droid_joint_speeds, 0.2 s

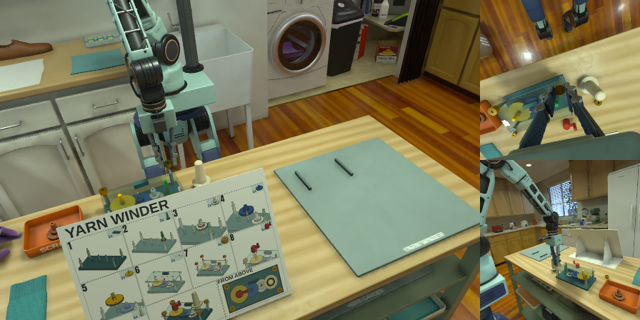R joints 51 23 41 124 -23 41 -171, 403 -102 112, -1 0 -100, 6 100 0, 23. Torso joints 380. Base. Camera 1270 -192 740, -74 28 -61, 39 92 -6

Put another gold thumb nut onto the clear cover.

[0.04, 0.03, 0.04, 0.00, -0.06, -0.01, 0.04, 0.90, 0.001, 0.000, 0.000, 0.00]
